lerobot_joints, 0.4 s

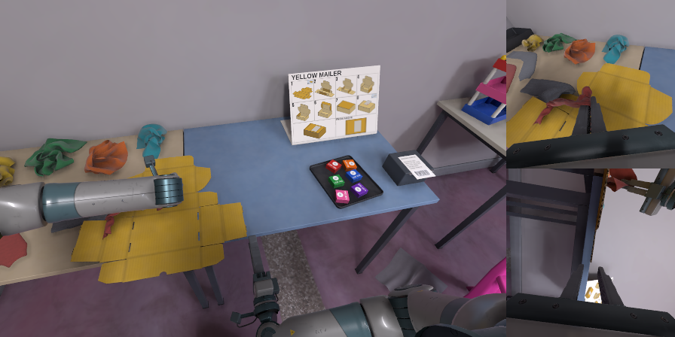R joints 17 26 -90 97 -74 -86 18, 486 -92 783, 100 -2 0, 0 0 100, 34. L joints 70 28 -103 101 24 -93 -64, 695 211 874, 63 40 -67, 52 -85 -2, 3. Torso joints 787. Base. Camera 133 -17 1513, 67 -15 -73, -21 -98 0
{"right_j1.pos": 17.0, "right_j2.pos": 25.6, "right_j3.pos": -90.3, "right_j4.pos": 96.5, "right_j5.pos": -73.9, "right_j6.pos": -86.0, "right_j7.pos": 18.3, "right_grip.pos": 27, "left_j1.pos": 70.5, "left_j2.pos": 27.9, "left_j3.pos": -103.3, "left_j4.pos": 100.9, "left_j5.pos": 23.7, "left_j6.pos": -92.9, "left_j7.pos": -64.3, "left_grip.pos": 2, "t1.pos": 787.4, "forward.pos": 0.0, "left.pos": 0.0, "turn_left.pos": 0.0}

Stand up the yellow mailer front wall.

{"right_j1.pos": 16.9, "right_j2.pos": 14.8, "right_j3.pos": -90.1, "right_j4.pos": 89.6, "right_j5.pos": -73.5, "right_j6.pos": -87.3, "right_j7.pos": 14.5, "right_grip.pos": 27, "left_j1.pos": 70.4, "left_j2.pos": 27.9, "left_j3.pos": -103.3, "left_j4.pos": 100.9, "left_j5.pos": 23.7, "left_j6.pos": -92.9, "left_j7.pos": -64.3, "left_grip.pos": 0, "t1.pos": 787.6, "forward.pos": 0.0, "left.pos": 0.0, "turn_left.pos": 0.0}
